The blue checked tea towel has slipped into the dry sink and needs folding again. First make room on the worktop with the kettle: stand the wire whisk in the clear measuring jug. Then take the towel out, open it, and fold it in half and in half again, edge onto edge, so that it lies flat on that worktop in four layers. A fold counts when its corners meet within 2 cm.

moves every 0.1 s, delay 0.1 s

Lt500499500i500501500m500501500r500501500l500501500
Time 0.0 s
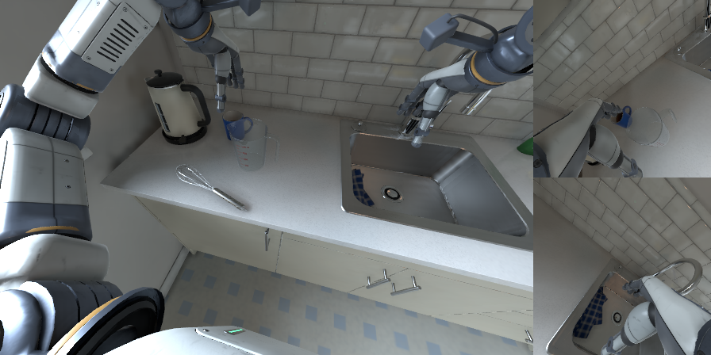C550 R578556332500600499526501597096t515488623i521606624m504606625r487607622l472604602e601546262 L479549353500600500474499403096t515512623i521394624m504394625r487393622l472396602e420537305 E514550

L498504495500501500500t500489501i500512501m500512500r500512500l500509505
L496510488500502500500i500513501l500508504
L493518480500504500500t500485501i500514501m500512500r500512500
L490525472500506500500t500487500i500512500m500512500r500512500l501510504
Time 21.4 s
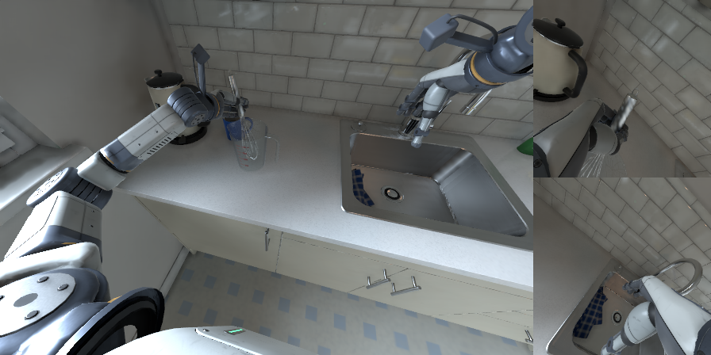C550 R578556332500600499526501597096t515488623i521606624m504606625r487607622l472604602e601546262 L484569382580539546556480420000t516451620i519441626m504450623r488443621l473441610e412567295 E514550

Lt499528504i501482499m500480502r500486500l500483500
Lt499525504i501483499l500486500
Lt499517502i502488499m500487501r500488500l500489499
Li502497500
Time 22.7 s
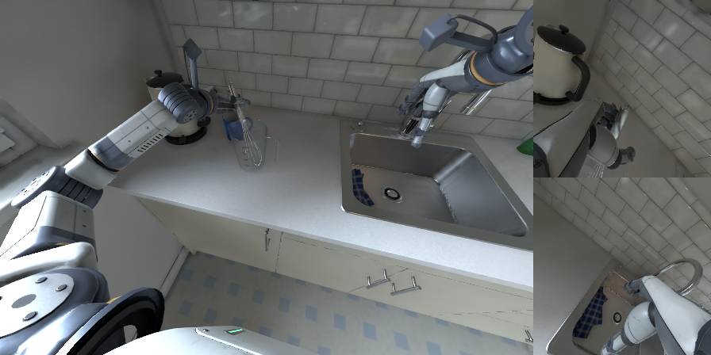C550 R578556332500600499526501597096t515488623i521606624m504606625r487607622l472604602e601546262 L479566381580539546556480420045t515483624i521423625m504423625r488422621l473421609e410565294 E514550

L469487485
L464487479501501502500t500494500i500505500m500506500r500506500l500507500
L468497477503503507500t500488500i500511500m500512500r500512500l500513500
L476510478504505512500t500488500i500511500m500512500l500513500
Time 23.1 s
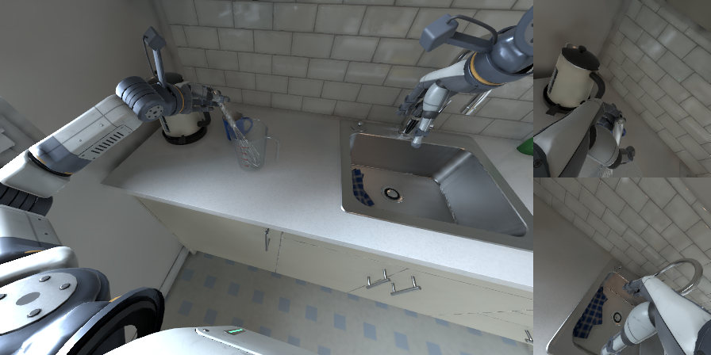C550 R578556332500600499526501597096t515488623i521606624m504606625r487607622l472604602e601546262 L465562374579540546556483419040t515480624i521425625m504426625r488425621l473424609e400558284 E514550

L486519482505506515500t500489500i500511500m500511500r500511500l500507500
L492523485506506516500t500497500i500503501m500505500r500505500l500505500
L494524487506506516500t500497500i500496500m500504500r500505500
L494525487506506515500t500497499i500502499
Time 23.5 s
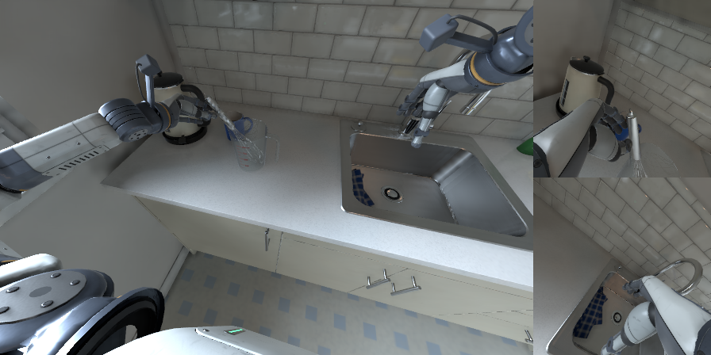C550 R578556332500600499526501597096t515488623i521606624m504606625r487607622l472604602e601546262 L459570366572554543550502414017t515469624i521435626m504438625r488437621l472436609e393550273 E514550

L494524486506506515500t501484495i500510497m500505498
L494524486506506516500t500498500i500504500m500501500
L496523487506505516500t500502501i500502501
L498522488505505515500t500502501i500498501m500500501
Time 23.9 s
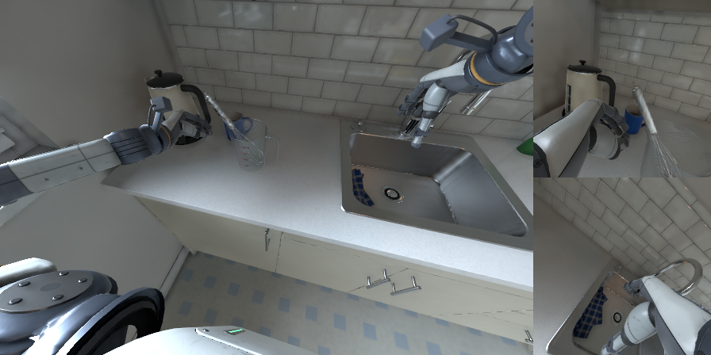C550 R578556332500600499526501597096t515488623i521606624m504606625r487607622l472604602e601546262 L456581360562566543539521411006t515461623i521440624m504441625r488439621l472437609e391546268 E514550

L501521488505506515500t502485494i499508497m500504498
L503519488506506516500t500502500i500501500m500499500
L507517488506506516500t499506502
L510515490506506515500
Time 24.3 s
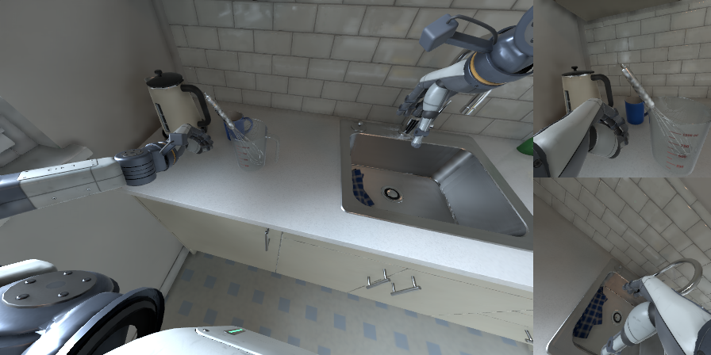C550 R578556332500600499526501597096t515488623i521606624m504606625r487607622l472604602e601546262 L456591355549575544525537410002t516459622i521442624m504442624r488439621l472437609e391545267 E514550

L512514490506506515500
L513513490506506515500
L513513490506506516500
L513513490506506516500
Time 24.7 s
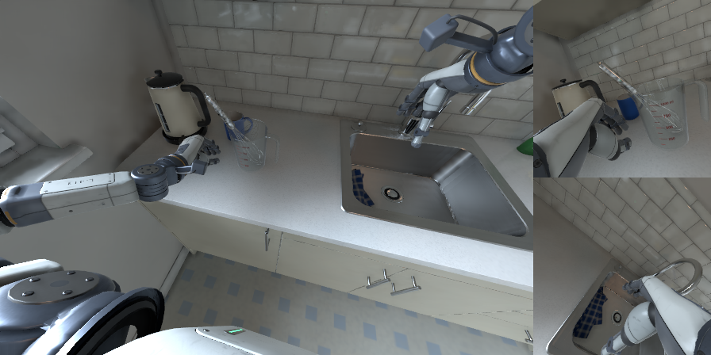C550 R578556332500600499526501597096t515488623i521606624m504606625r487607622l472604602e601546262 L461597350535580548506549413012t515467625i521440625m504440625r488439621l472437609e391549269 E514550

L513513490506505515500
L514513490505505514500
L518514491505505513500
L522513492504504511500
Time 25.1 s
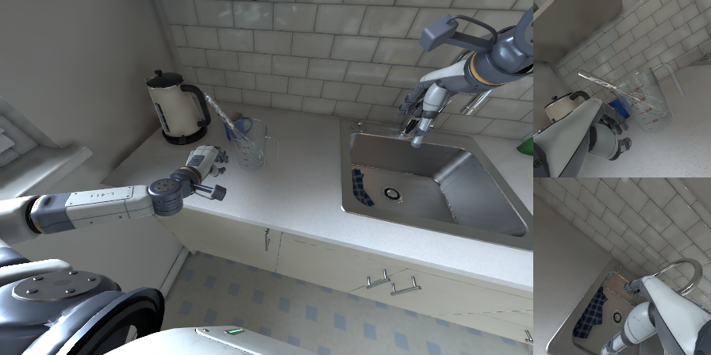C550 R578556332500600499526501597096t515488623i521606624m504606625r487607622l472604602e601546262 L468603346519582554485556419012t515467625i521440625m504440625r488439621l472437609e394559274 E514550

L523511494502503507500
L523509496501501503500e513521514
L521507497e514519513
L519505498
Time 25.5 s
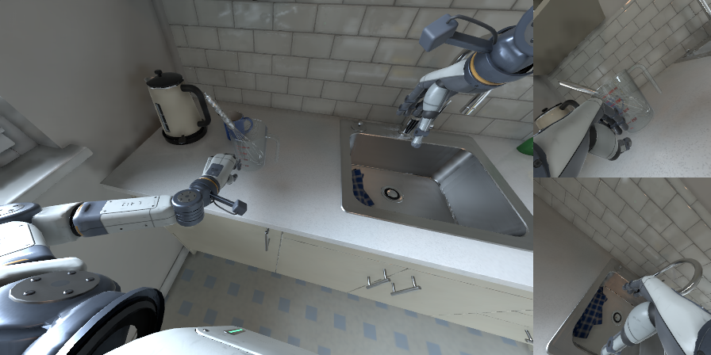C550 R578556332500600499526501597096t515488623i521606624m504606625r487607622l472604602e601546262 L476607344515582555479557421012t515467625i521440625m504440625r488439621l472437609e398567278 E514550

L511504498500501500500
hold
L501500500500500500500
hold
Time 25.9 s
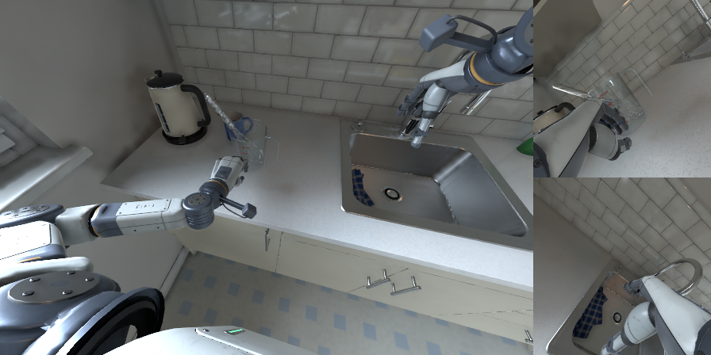C550 R578556332500600499526501597096t515488623i521606624m504606625r487607622l472604602e601546262 L480609343515582555479557421012t515467625i521440625m504440625r488439621l472437609e402572280 E514550

hold
L501500505
L502500511
L503499513
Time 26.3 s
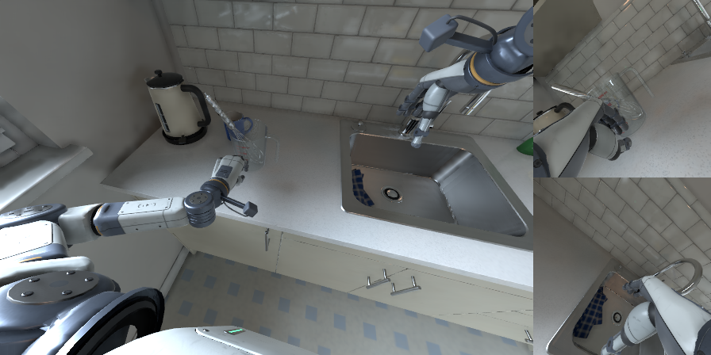C550 R578556332500600499526501597096t515488623i521606624m504606625r487607622l472604602e601546262 L481609345515582555479557421012t515467625i521440625m504440625r488439621l472437609e402573281 E514550

L503499512
L503500512
L503500513
L503500512
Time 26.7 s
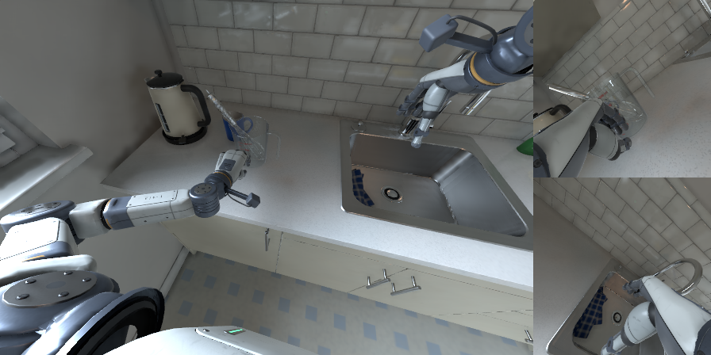C550 R578556332500600499526501597096t515488623i521606624m504606625r487607622l472604602e601546261 L482609351515582555479557421012t515467625i521440625m504440625r488439621l472437609e405574283 E514550

L503500512
L503500512
L503500511
L502500507
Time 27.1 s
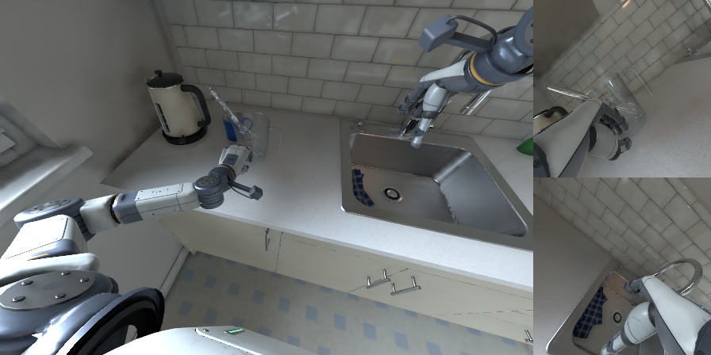C550 R578556332500600499526501597096t515488623i521606624m504606625r487607622l472604602e601546261 L484609355515582555479557421012t515467625i521440625m504440625r488439621l472437609e407575285 E514550

hold
Lm501499501
hold
Rt500505501i500495501m500494500r500494500l500496502 L499499499
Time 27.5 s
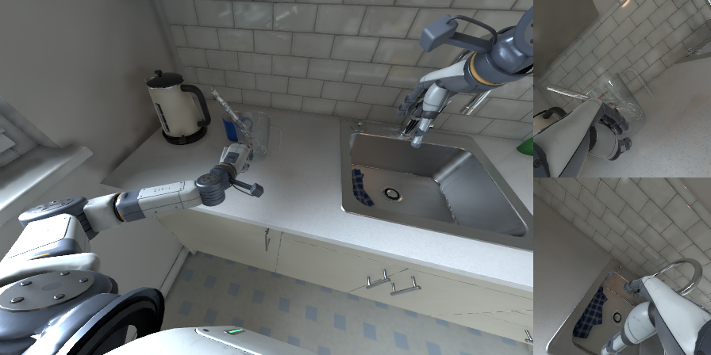C550 R578556332500600499526501597096t515488623i521606624m504606625r487607622l472604602e601546262 L484609356515582555479557421012t515467625i521440625m505440626r488439621l472437609e408575286 E514550

Rt500512501i500488501m500488500r500488500l500491505 L495495492m500499500
Ri500486501m500488500r500488500l500492504 L489490484t500505500i500494501m499494500r499494500l500495500
Rt500513500i500488500m500488500r500488500l500494503 L482481479498503501500t500517500i500483500m499483499r500487500l500484500
Rt500512500i500489500m500488500r500488500l501492503 L477474478496507503500t500518500i500482500m500483500r500482500l500484500
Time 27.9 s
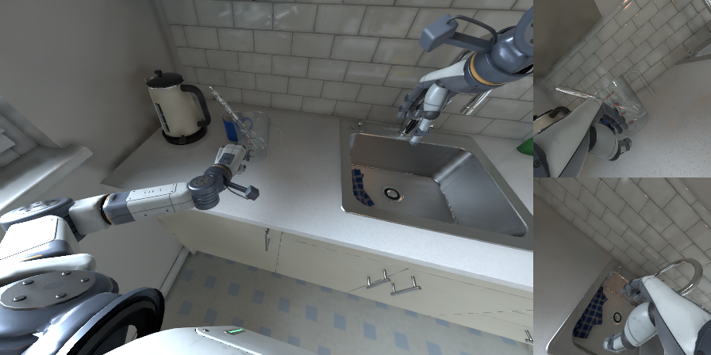C550 R578556332500600499526501597079t515499624i521593626m504595625r488595622l472596606e601546261 L480605352515582555478557421018t515469625i521437626m504436626r488437621l472435609e405573284 E514550

Rt500513500i500489500m500488500r500488500l501492503 L476471486494512505500r500486500l501488500
Rt500513500i500489500m500488500r500488500l501490502 L478471495492514506500m500495500l500494500
Rt500501500i500498500m500496500r500494500l500491500 L481473499492513505500
Rt501511499i500495499m500497499r500495500l500491500 L484476500493512504500
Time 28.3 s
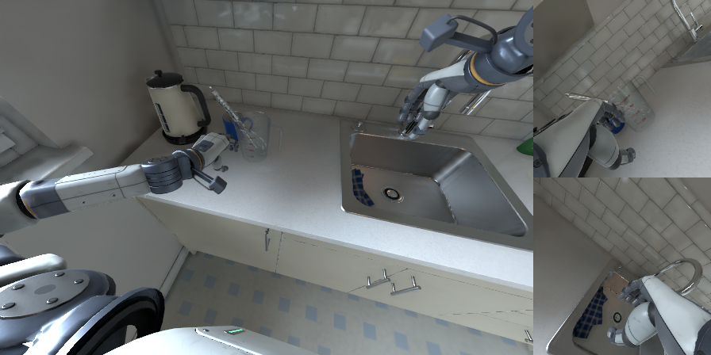C550 R578556332500600499526501597050t515514624i521579626m504580625r488580622l473586610e601546261 L470593346517588544460547421049t515485625i521421625m504421626r488421621l473419609e394554274 E514550

Rt500502500i500495500m500495500r500496500l499497499 L486478500494512504500
Rt500503500i500495500m500495500r500496500l500496500 L487479502494511504500
Rt499501500m500496500l500497500 L488480503494511504500
Rt501514498i500493499m500498499 L489480504493512504500
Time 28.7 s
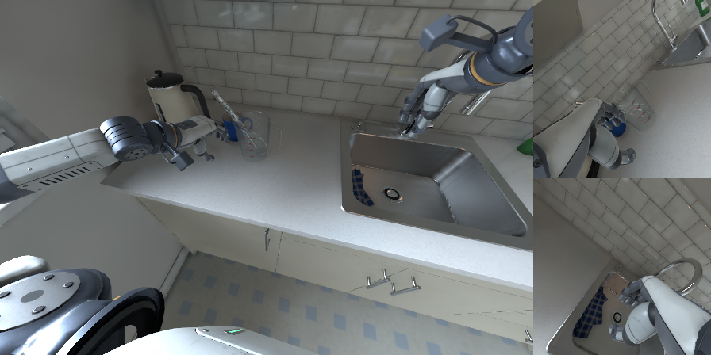C550 R578556332500600499526501597042t515517624i521575625m504576625r488576622l472579609e601546262 L464583347518593532445537425050t515485625i521421625m504421625r487420621l472418609e391546269 E514550

Rt499500500i500499500m500499500 L490478506492514505500
Rt500499500 L492477507492516505500
L492478506492515505500
Ri500502500 L493482505493513505500
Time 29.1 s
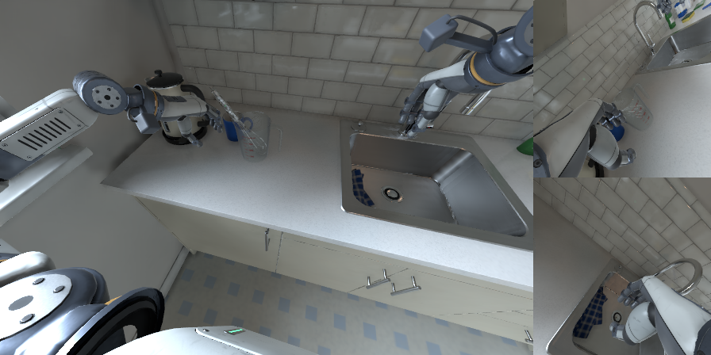C550 R578556332500600499526501597038t515520624i521573625m504574625r488575622l473577609e601546261 L460574349517597518428525435050t515485625i521421625m504421625r487420621l472418609e393548273 E514550

Ri500501500 L495487504495509504500
L498493502497505502500
hold
hold
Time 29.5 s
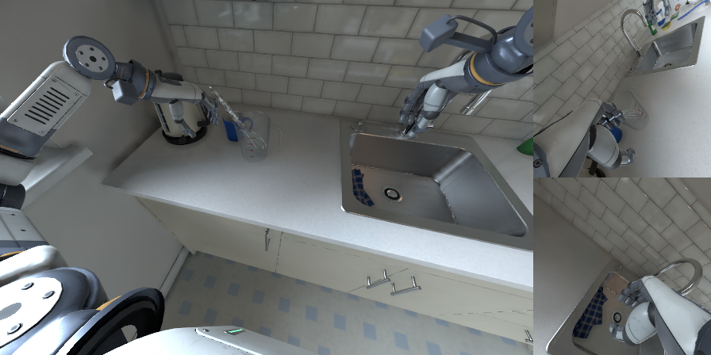C550 R578556332500600499526501597039t515520624i521574625m504574625r488575622l473577609e601546261 L458569350514599510420517443050t515485625i521421625m504421625r487420621l472418609e398551282 E514550

hold
R500501500 L499501500
R500506500e500506500 L499506500e499504499
R500514500e500515500 L500515500e499513499
R500522500e500522500 L500522500e500521500
R500526500e500525499 L500526500e500523499
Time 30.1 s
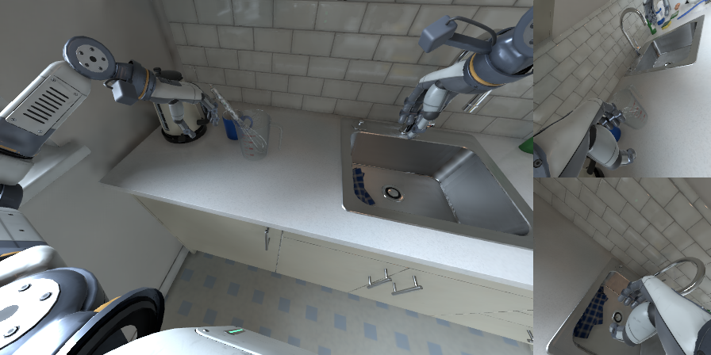C550 R578556332500600499526501597039t515520624i521574625m504574625r488575622l473577609e601547261 L458569350514599510420517443050t515485625i521421625m504421625r487420621l472418609e397552282 E514550

R500524500e501522499 L500524500e499519498
R500519500e501517499 L500518500e500517500
R500518500e500518500 L500518500e500518500
R500515500e499517501 L500516501e500517501
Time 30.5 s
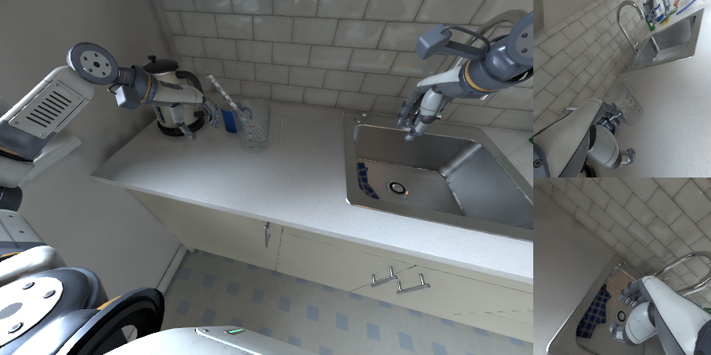C550 R578558332500600499526501597039t515520624i521574625m504574625r488575622l473577609e601547261 L458571350514599510420517443050t515485625i521421625m504421625r487420621l472418609e397551281 E514550

R500510500e499512502 L500510500e501515502
hold
hold
hold
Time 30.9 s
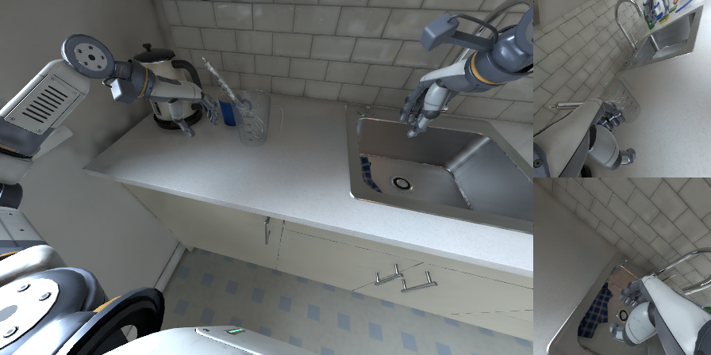C550 R578556332500600499526501597039t515520624i521574625m504574625r488575622l473577609e601545262 L458569350514599510420517443050t515485625i521421625m504421625r487420621l472418609e397551282 E514550

hold
hold
hold
R498502501500500502500
R494503502500500504500
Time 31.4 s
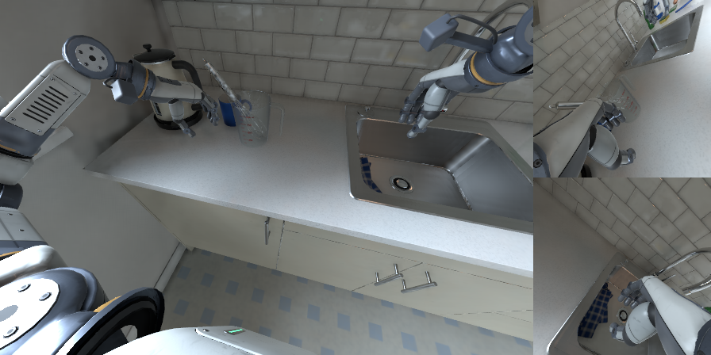C550 R578556332500600499526501597039t515520624i521574625m504574625r488575622l473577609e601546261 L458569350514599510420517443050t515485625i521421625m504421625r487420621l472418609e397551282 E514550

R490505502500500507500e500501498
R486507503500501510500e501501498
R484508503499502513500e501503499
R480510504498502516500e501504499
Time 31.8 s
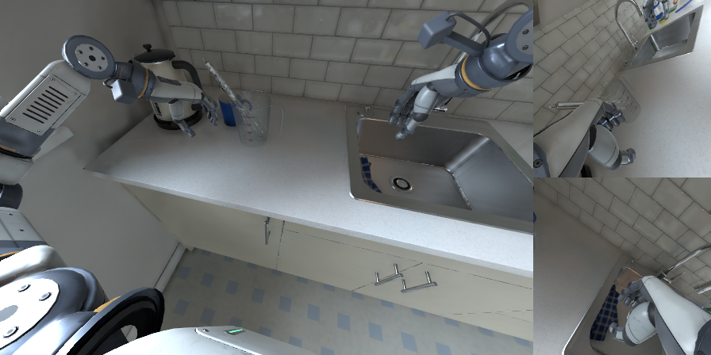C550 R572558334487599499527504596039t515520624i521574625m504574625r488575622l473577609e601546261 L458569350514599510420517443050t515485625i521421625m504421625r487420621l472418609e397551282 E514550

R476510504498502519500e502504497
R473509503497504522500e502504497
R472508502496506525500e502505497
R470506502494507528500e502505497
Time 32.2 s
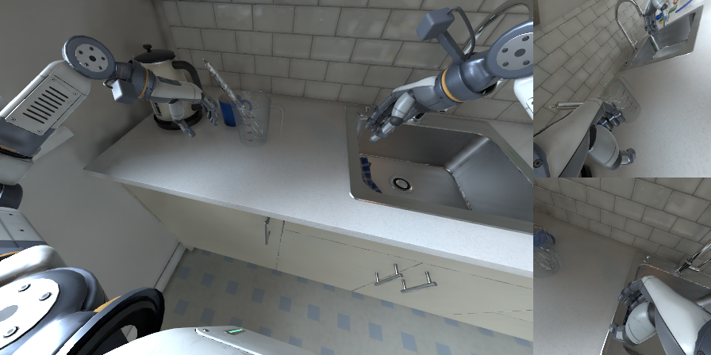C550 R560562335458591497529516594039t515520624i521574625m504574625r488575622l473577609e601548261 L458569350514599510420517443050t515485625i521421625m504421625r487420621l472418609e397551282 E514550

R469503502492508531500e501507498
R469499502490510534500e501507498
R470494502487512536500e502505496
R473489502484513537500e502504496
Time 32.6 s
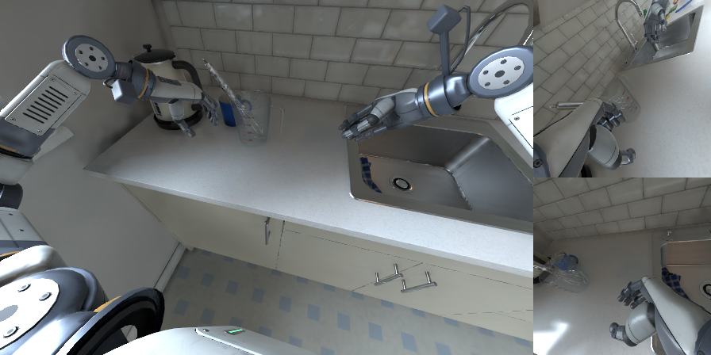C550 R545562336420560496527542586039t515520624i521574625m504574625r488575622l473577609e602551260 L458569350514599510420517443050t515485625i521421625m504421625r487420621l472418609e397551282 E514550

R477484502483513536500e503501495
R481479502480513537500e503501495
R485474502478513537500e503499495
R490472504476512537500e503497495
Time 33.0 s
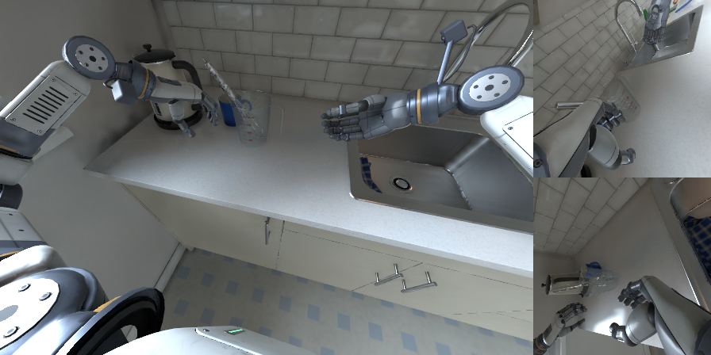C550 R535551338400507506509574566039t515520624i521574625m504574625r488575622l473577609e603552258 L458569350514599510420517443050t515485625i521421625m504421625r487420621l472418609e397551282 E514550

R495471506474512538500e503497495
R501472509472513539500e503498495
R507475511469513540500e504497493
R513480514467512540500e504495493
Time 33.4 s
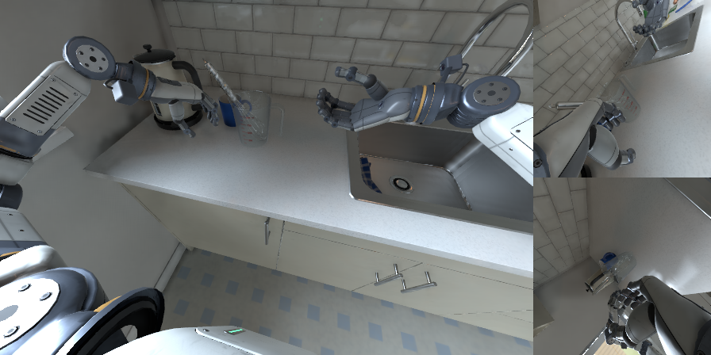C550 R534537342415458533469589534039t515520624i521574625m504574625r488575622l473577609e604551256 L458569350514599510420517443050t515485625i521421625m504421625r487420621l472418609e397551282 E514550

R519484518465512541500e503496495
R523491520464512541500e503497495
R527499520463512541500e504496493
R529506519462512542500e503496495
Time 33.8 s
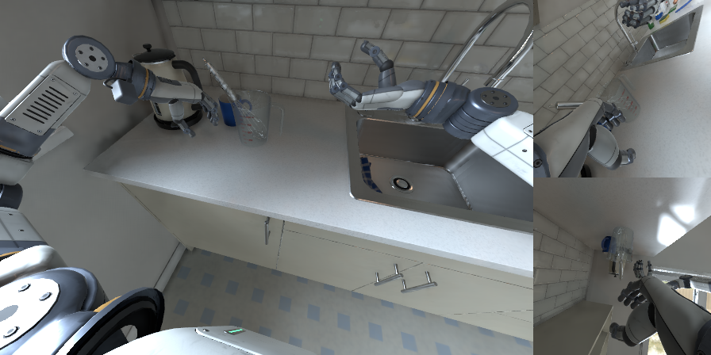C550 R545531352459446573422562502039t515520624i521574625m504574625r488575622l473577609e606548253 L458569350514599510420517443050t515485625i521421625m504421625r487420621l472418609e397551282 E514550

R531513518462513543500e503498494
R531521516462513543500e503498494 Le499497500
R530526512463513542500
R528525508465513542500
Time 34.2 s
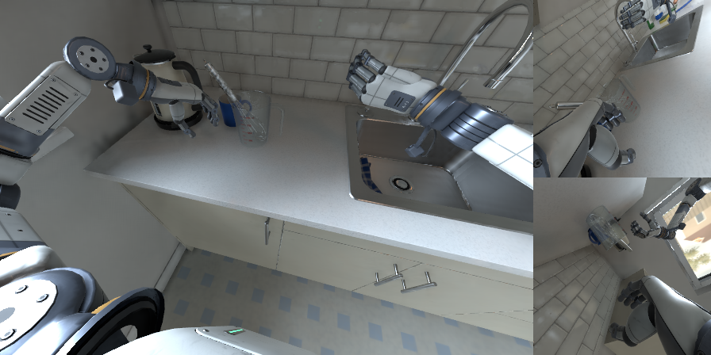C550 R560539360501485599400500501039t515520624i521574625m504574625r488575622l473577609e607547251 L458569350514599510420517443050t515485625i521421625m504421625r487420621l472418609e397550282 E514550

R526523504467514541500
R524520501469515539500
R523516497470517536500e502494494
R522515494472518531500e502496494
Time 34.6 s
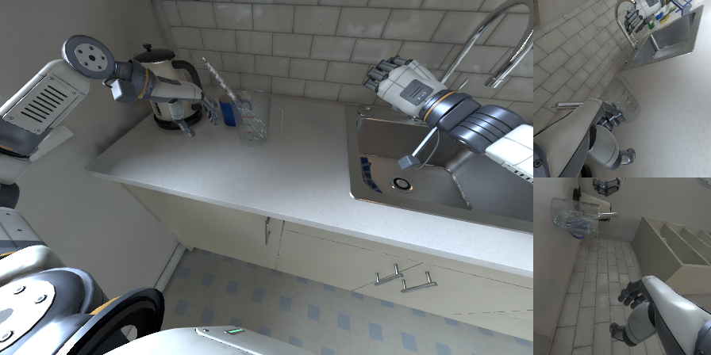C550 R574552361516545588426447541039t515520624i521574625m504574625r488575622l473577609e608544247 L458569350514599510420517443050t515485625i521421625m504421625r487420621l472418609e397550282 E514550

R519514491476517524500e502500495
R518514489478517519500e501503498
R516515487479515515500e501501497
R515515484480513513500e501502498
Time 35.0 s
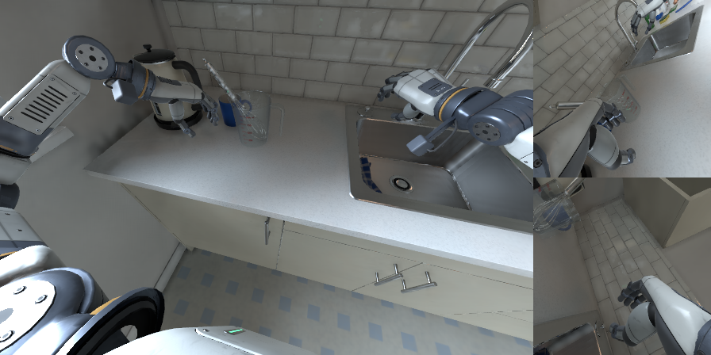C550 R581560355515577562458448575039t515519624i521574625m504574625r488575622l473577609e609545246 L458569350514599510420517443050t515485625i521421625m504421625r487420621l472418609e397550282 E514550

R513515483482512511500e501504498
R512517482482511510500e501503497
R511517482483510508500e501503499
R511517481483510507500e501504499
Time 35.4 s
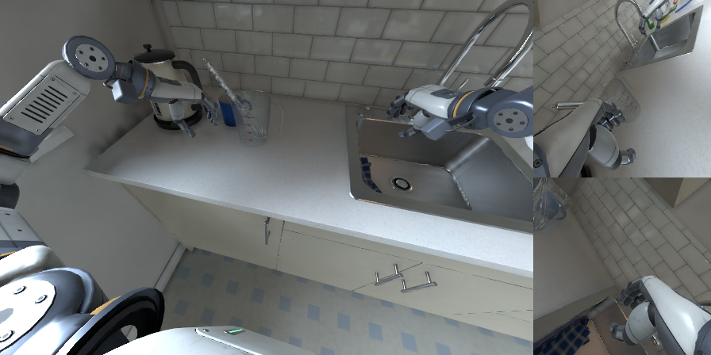C550 R586567347511591540477463590039t515519624i521574625m504574625r488575622l473577609e609546245 L458569350514599510420517443050t515485625i521421625m504421625r487420621l472418609e397550282 E514550

R511516481484509506500e501503499
R510514482486507505500e499503499
R508512484488506504500e500503499
R507511485489506504500e500503499
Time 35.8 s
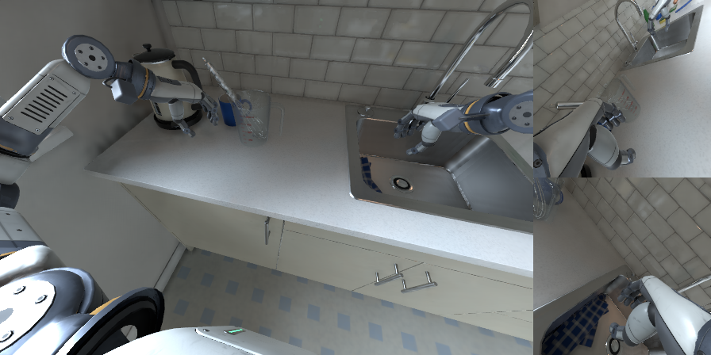C550 R590574337505599515492485599039t515519624i521574625m504574625r488575622l473577609e609548244 L458569350514599510420517443050t515485625i521421625m504421625r487420621l472418609e397550282 E514550

R506509487490505503500e500504499
R504508488492503503500e500503500
R503506491494502502500e500504499
R503503494496502501500
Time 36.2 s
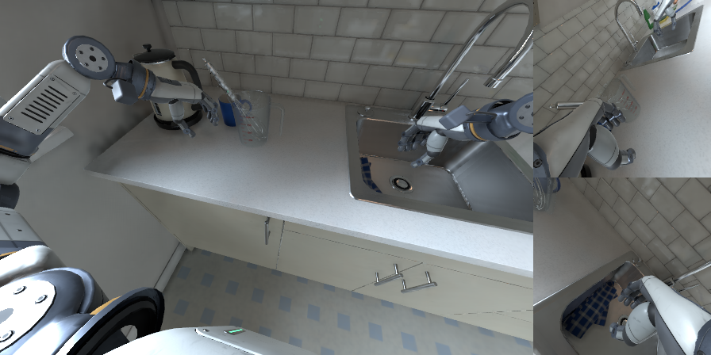C550 R592578332501600504498496600039t515519624i521574625m504574625r488575622l473577609e609549244 L458569350514599510420517443050t515485625i521421625m504421625r487420621l472418609e397550282 E514550

R501502496497501501500
R500501498
hold
hold
R504505507
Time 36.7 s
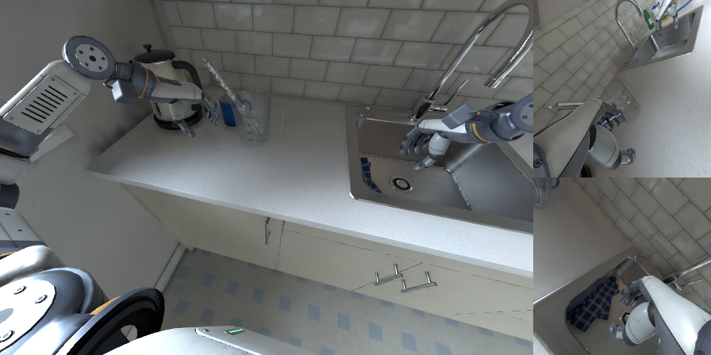C550 R592579330500600500500500600039t515519624i521574625m504574625r488575622l473577609e609549244 L458569350514599510420517443050t515485625i521421625m504421625r487420621l472418609e397550282 E514550

R509511514
R513518520
R516524524
R515532523
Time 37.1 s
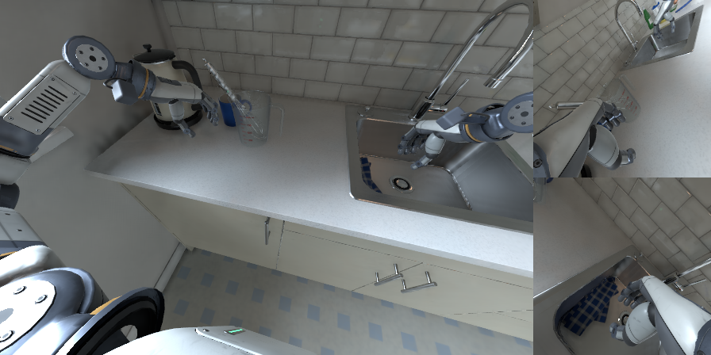C550 R596583336499600500500500600039t515519624i521574625m504574625r488575622l473577609e608551247 L458569350514599510420517443050t515485625i521421625m504421625r487420621l472418609e397550282 E514550

R513537519
R509540514
R506538509
R503531505
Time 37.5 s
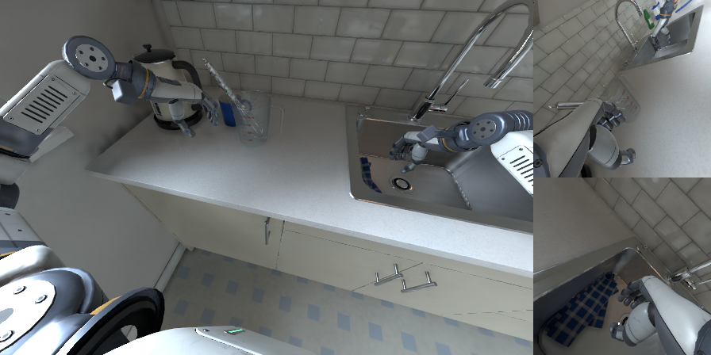C550 R602599344499600500500500600039t515519624i521574625m504574625r488575622l473577609e605557254 L458569350514599510420517443050t515485625i521421625m504421625r487420621l472418609e397550282 E514550

R502522503
R501511502
hold
hold
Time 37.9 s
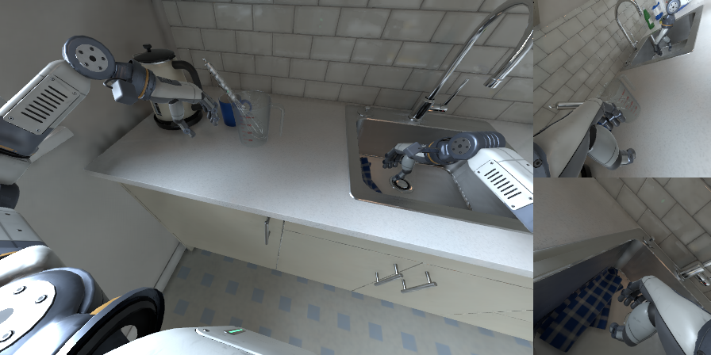C550 R603609346500600500500500600039t515519624i521574625m504574625r488575622l473577609e603561255 L458569350514599510420517443050t515485625i521421625m504421625r487420621l472418609e397550282 E514550

R505510503499500499500
R509520506498499498500
R512530508497499497500
R513534509497499497500
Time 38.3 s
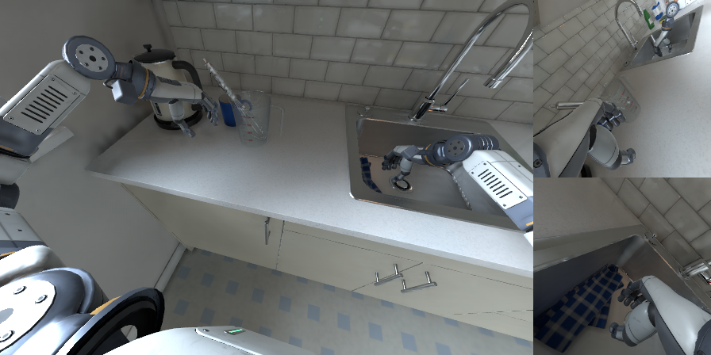C550 R605614347502600498499502600039t515519624i521574625m504574625r488575622l473577609e600563259 L458569350514599510420517443050t515485625i521421625m504421625r487420621l472418609e397550282 E514550

R509532507498499497500
R505526505499500498500
R502521503
R500521501
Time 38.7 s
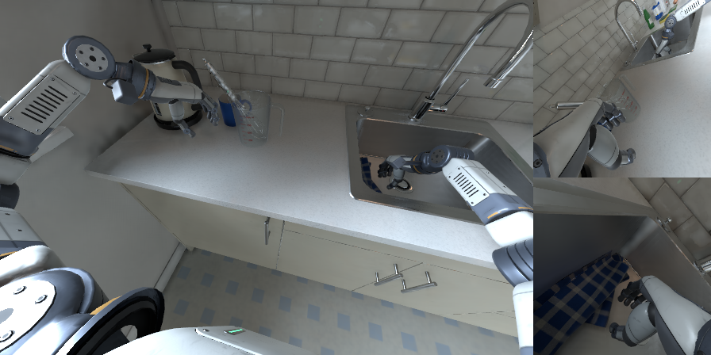C550 R609628350505600495498506600039t515519624i521574625m504574625r488575622l473577609e595568265 L458569350514599510420517443050t515485625i521421625m504421625r487420621l472418609e397550282 E514550

R500520501
R500518500
R499511500
hold
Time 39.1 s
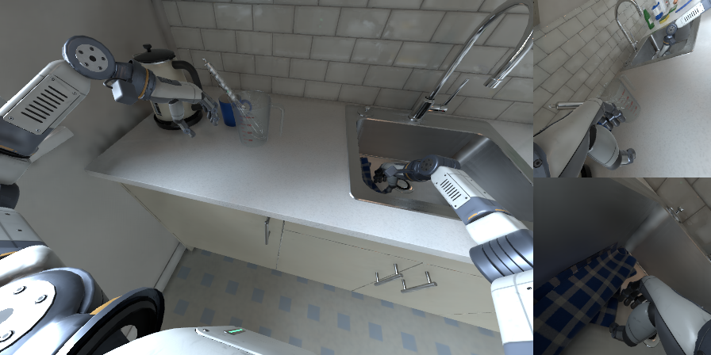C550 R609635350505600495498505600039t515519624i521574625m504574625r488575622l473577609e592571266 L458569350514599510420517443050t515485625i521421625m504421625r487420621l472418609e397550282 E514550

R500500500
hold
hold
R500502500
R500504500
